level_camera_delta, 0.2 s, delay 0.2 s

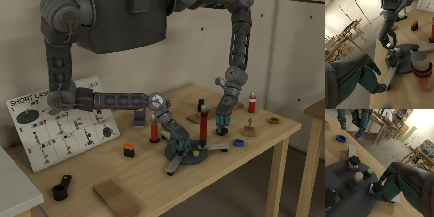R 51 754 1204, 0 100 0, 81 0 -59, 17, tips 12 25 124, 16 69 126, 7 45 69, -10 42 61. L 230 702 1299, 0 100 0, 49 0 87, 18, tips 16 -24 124, 15 -70 126, 7 -43 74, -10 -40 66. Base. Camera 805, -1 42 91, 100 2 0

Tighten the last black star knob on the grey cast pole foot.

R501499502500500500506t497497500i505502500m500500499r500500499 L500500501t500500500i500500500m500500499r500500500 B500500500
